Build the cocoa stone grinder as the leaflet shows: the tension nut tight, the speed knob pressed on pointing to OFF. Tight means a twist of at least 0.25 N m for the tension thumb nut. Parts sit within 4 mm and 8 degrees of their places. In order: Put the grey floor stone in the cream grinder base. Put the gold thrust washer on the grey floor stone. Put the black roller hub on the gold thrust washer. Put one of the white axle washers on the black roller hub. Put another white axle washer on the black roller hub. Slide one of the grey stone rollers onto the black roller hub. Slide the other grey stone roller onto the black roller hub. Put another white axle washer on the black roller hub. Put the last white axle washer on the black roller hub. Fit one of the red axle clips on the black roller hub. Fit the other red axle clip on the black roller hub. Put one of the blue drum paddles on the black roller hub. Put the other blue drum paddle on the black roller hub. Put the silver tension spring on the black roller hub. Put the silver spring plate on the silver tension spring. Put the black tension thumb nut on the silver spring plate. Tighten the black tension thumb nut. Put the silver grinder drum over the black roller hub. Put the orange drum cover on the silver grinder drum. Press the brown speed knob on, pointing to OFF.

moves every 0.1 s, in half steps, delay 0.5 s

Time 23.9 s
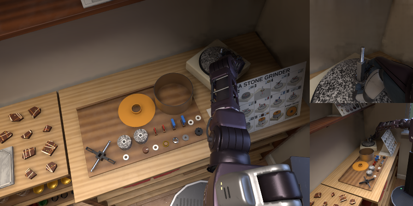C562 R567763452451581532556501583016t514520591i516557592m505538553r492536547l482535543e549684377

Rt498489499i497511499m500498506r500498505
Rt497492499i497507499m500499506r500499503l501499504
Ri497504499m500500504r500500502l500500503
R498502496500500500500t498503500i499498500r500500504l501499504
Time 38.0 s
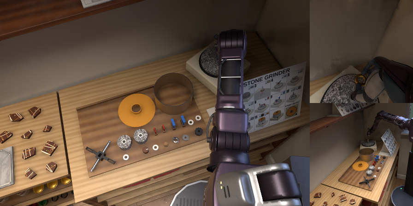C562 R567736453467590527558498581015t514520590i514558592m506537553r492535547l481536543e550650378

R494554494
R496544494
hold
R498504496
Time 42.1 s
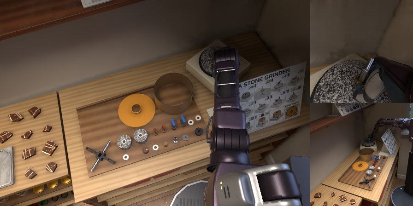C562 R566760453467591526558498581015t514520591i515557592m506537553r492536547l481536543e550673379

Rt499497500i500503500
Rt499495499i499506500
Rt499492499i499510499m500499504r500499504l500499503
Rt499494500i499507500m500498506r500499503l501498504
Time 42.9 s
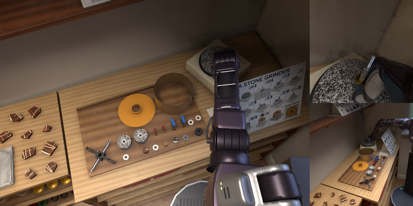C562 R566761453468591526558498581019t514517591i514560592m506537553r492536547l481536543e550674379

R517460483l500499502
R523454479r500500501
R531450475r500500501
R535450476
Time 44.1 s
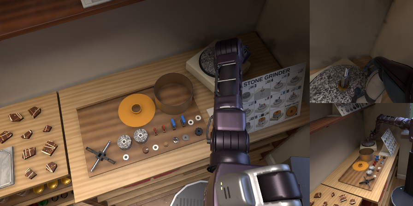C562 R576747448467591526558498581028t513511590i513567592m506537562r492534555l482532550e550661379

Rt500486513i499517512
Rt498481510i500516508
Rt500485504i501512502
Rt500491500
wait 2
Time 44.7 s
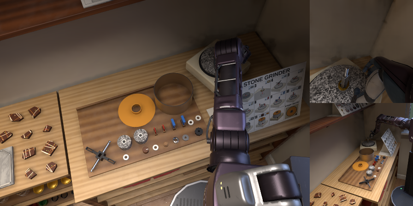C562 R575748448468591526558498581029t513511592i513569594m506537562r492534556l482532550e550661379

Rt499499500
hold
hold
R481484473500492500500t500505501i500495501
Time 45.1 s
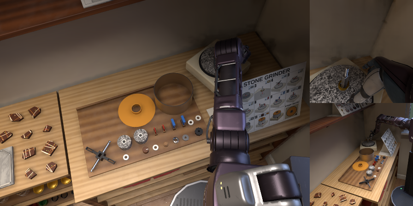C562 R575748448468591526558498581059t513491604i513588604m506537562r492534556l482532550e550661379

R462472448500484498500t500514501i500488501
R445460425500478498500t500513501i500488500
R434456413500474498500
R432454407498472500500i499499499
R432458407498470500500t500496499i500497500
R428472419498466498500t500504500i500491500m500500498r500500498l500501499
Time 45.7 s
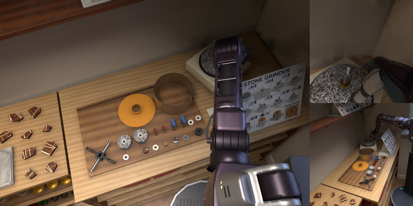C562 R573746445467591525555498583057t513491604i513584606m506537562r492534556l482532550e550659379

R421490438498462498500t500502500i500497500m499500500r499500500l501500500
R416510464498458498500t500508500i500495500m500500499r500500499l500500499
R421522484498458498500t500500499i500505500m500500502r500500501l500500501
R434524495498464500500i500505500m500500501
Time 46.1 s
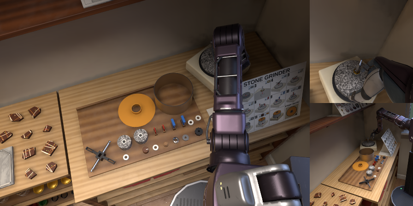C562 R563738430465592520542497591039t513504605i513574605m506537562r492534556l482532550e546642377

R448520496498472500500
R470510497500484500500t500499500
R488502495500494500500
hold
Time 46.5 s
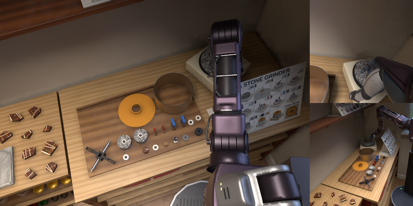C562 R546736416463592509515497599033t513507605i513568605m505537561r492533555l482533549e543636374

R498500498
hold
B502501500
B506505499
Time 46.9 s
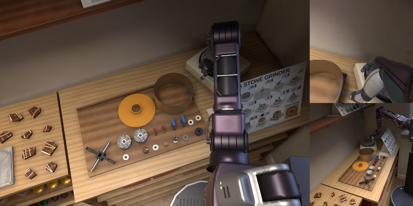C562 R538740416463593502498497600038t513505604i513574605m505537562r492534555l482533550e543638375

B512511498
B519518497
B526523496
B532528495
R496498498 B537532494
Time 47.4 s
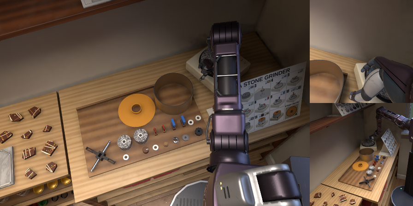C562 R537740416462593501498498600038t513505604i513574605m505537562r492534555l482533550e542638375

B541536493
B545540493
B548542492
B551544492
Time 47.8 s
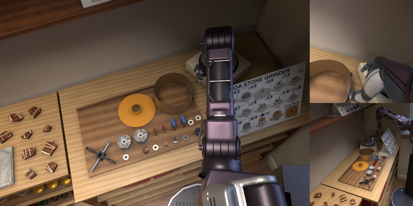C562 R532740411462593502499498600038t513505604i513574605m505537562r492534555l482533550e535638369

B552545492
B551545492
B551545492
B550544492
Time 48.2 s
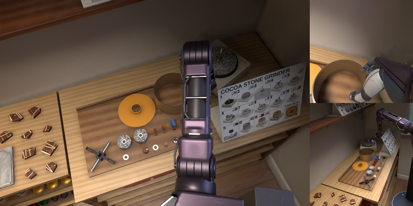C562 R514740397462593502501498600038t513505604i513574605m505537562r492534555l482533550e518638356

B548541492
B544538493
B541536493
B536532494
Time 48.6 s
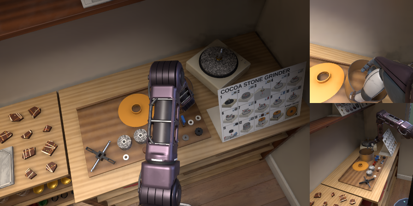C562 R492740380463593503503498600038t513505604i513574605m505537562r492534555l482533550e495638340

B530527495
B525522496
B518516497
B512510498
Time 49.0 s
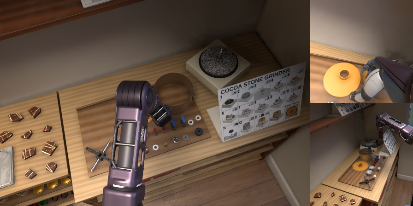C562 R472740366463593504506498600038t513505604i513574605m505537562r492534555l482533550e474638325

B506505499
hold
hold
hold
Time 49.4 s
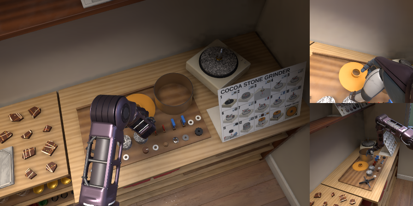C562 R458740356463593505507498600038t513505604i513574605m505537562r492534555l482533550e460638316

hold
hold
hold
hold
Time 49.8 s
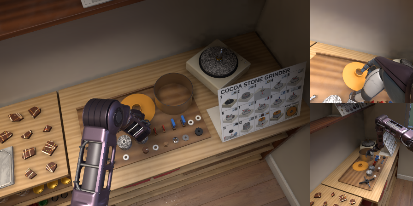C562 R455740354463593505508498600038t513505604i513574605m505537562r492534555l482533550e457638313

R479514487500490500500
R457528474500480498500
R436542461500472498500
R428546456500468498500
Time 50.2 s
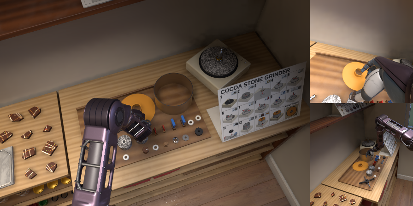C562 R456740354463593505508498600038t513505604i513574605m505537562r492534555l482533550e457638313

R421550452498466498500
R420550454498466498500
R420550454500466498500
R419548452500466498500
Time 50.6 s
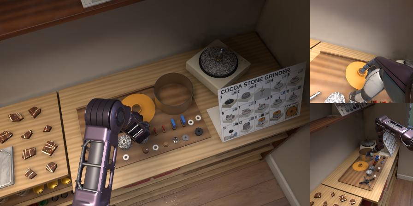C562 R453742352463593503503498600038t513505604i513574605m505537562r492534555l482533550e457640314

R419548450498466498500
R419548450498466498500
R432540457500472498500
R446530469500478500500
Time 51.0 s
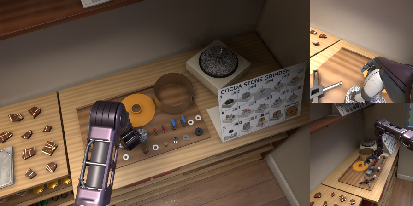C562 R437753342465593493478499598038t513505604i513574605m505537562r492534555l482533550e457647316

R469516482500488500500
R488504491500494500500
hold
hold
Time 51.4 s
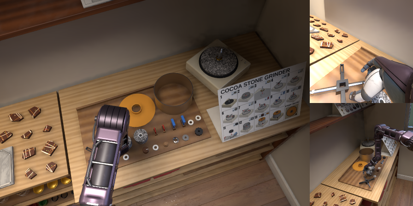C562 R421763332469594485455500589038t513505604i513574605m505537562r492534555l482533550e459658318

hold
hold
hold
R502500500
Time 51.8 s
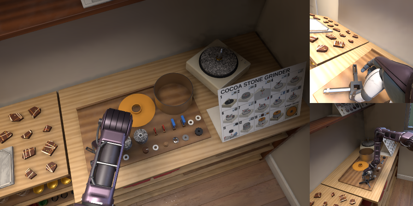C562 R414768328471594482446500584038t513505604i513574605m505537562r492534555l482533550e459664318

hold
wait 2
R504526502
R506550506
R506552504
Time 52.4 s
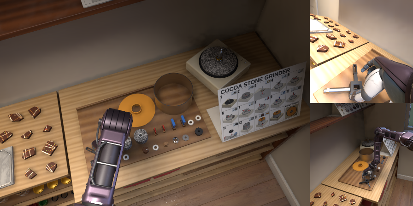C562 R414767328471594481446500584038t513505604i513574605m505537562r492534555l482533550e459663318

R502538500
R500520496
hold
hold
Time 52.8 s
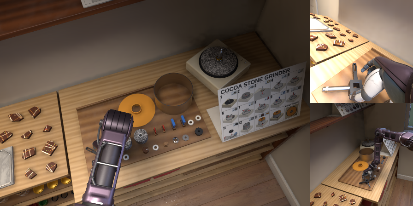C562 R415771328471594481446500584038t513505604i513574605m505537562r492534555l482533550e460665318

hold
Rt500505500i500494500
hold
Rt500505500
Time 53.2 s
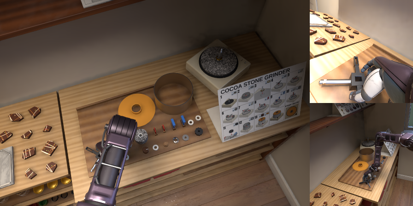C562 R416778329471594481446500584038t513505604i513574605m505537562r492534555l482533550e461674317

Rt500504500i500495500
Rt500504500i500495500
Rt500504500i500495500
Rt500504500i500495500
Ri500497500
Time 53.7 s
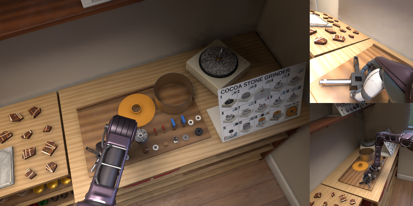C562 R416778329471594481446500584031t513509604i513569605m505537562r492534555l482533550e461674317

Rt500510499i501490498m500500498r500500498l501500498
Rt500511498i501489498m500500497
Rt500508499i501492499r500500497
Rt501510498i501490498m500500497l501500498
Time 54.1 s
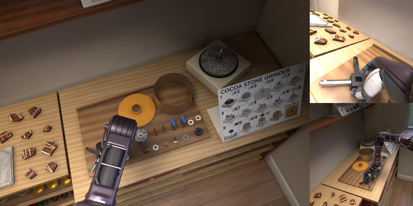C562 R416778329471594481446500584026t513512604i513564605m505537562r492534555l482533550e461674317

R498488498r500500498
R498470496m500500497r500500498l500500498
R498454496t501509499r500500498l500500498
R500448498
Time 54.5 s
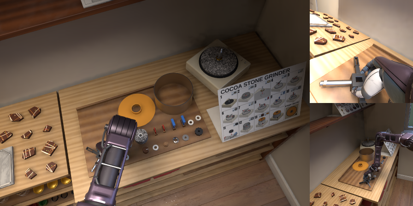C562 R416778329471594481446500584021t513515604i513561605m505537561r492534554l482533549e461674317

R500458498t501512498i501488497m500500498r500500498l500500498
R500480498t501514497i501486497m500500498r500500498
R500494498t502517496i502484496m500500498l500501498
Rt502519496i503482495m500501498r500501498
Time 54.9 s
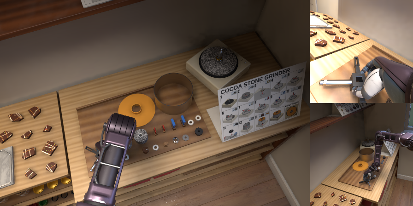C562 R416775329471594481446500584021t513516604i513561605m505537557r492533552l483533547e461671317

Rt502520495i503479494
R498494500t502521495i503478494l500501499
R493478514500502500500r499501499
R488458531502504500500t502522494i503477493
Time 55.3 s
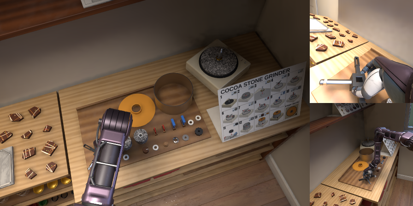C562 R416768328471594482446500584020t513516604i513561605m505537555r492533549l482533545e459663318

R484438545502504498500
R481428555502504498500
R479422561502506498500i501478493r500502500
R479422559502506498500
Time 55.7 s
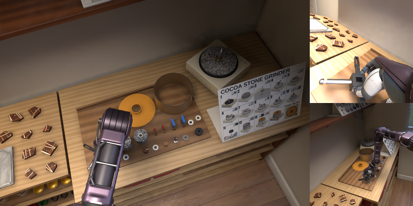C562 R416767329471594481446500584020t513516604i514560605m505538553r492534548l482534543e459663318

R479422559502506498500
R479424559502506498500
R481424559502506500500
R483426557502506500500
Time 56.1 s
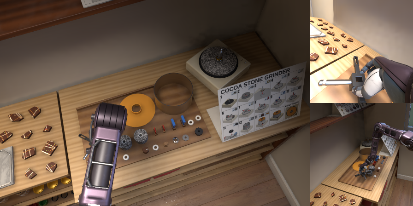C562 R412755339472594483449500586020t513517604i515560605m505538553r491535547l482535543e457653317

R487434551
R488450539502504498500
R493470520
hold
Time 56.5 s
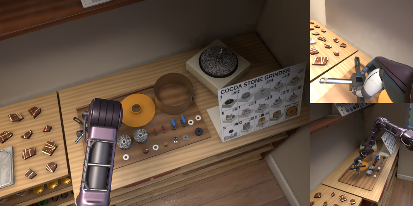C562 R408741350473595485452500588020t513517604i512560605m505538553r491537547l482535543e456642315

hold
hold
hold
hold
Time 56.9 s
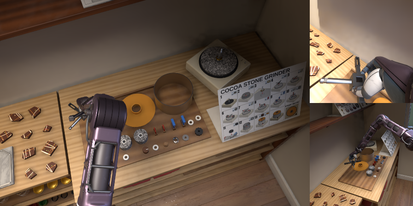C562 R405728362473595487455499589020t513517604i512560605m505538553r491537547l482535543e459638313

hold
R496500496
hold
R498498496
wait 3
